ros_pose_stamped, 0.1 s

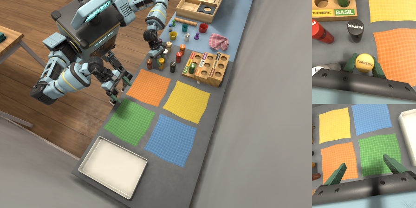R 568 -217 203, 48 13 -87, 26 -97 0, 110. L 531 172 66, 47 -4 -88, -8 -100 0, 41. Base. Camera 1007 -425 927, -31 32 -89, 78 63 -4
right_pose: {position: {x: 0.5684, y: -0.2172, z: 0.2029}, orientation: {x: -0.958, y: -0.127, z: -0.256, w: 0.034}}
right_gripper: {position: 0.1100}
left_pose: {position: {x: 0.5312, y: 0.1720, z: 0.0658}, orientation: {x: 0.969, y: -0.041, z: 0.244, w: 0.011}}
left_gripper: {position: 0.0413}
base: {forward: 0.0000, left: 0.0000, turn_left: 0.000}

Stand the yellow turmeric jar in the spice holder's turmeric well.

right_pose: {position: {x: 0.5678, y: -0.2173, z: 0.2032}, orientation: {x: -0.958, y: -0.127, z: -0.257, w: 0.034}}
left_pose: {position: {x: 0.5303, y: 0.1719, z: 0.0971}, orientation: {x: 0.969, y: -0.041, z: 0.244, w: 0.011}}
left_gripper: {position: 0.0317}
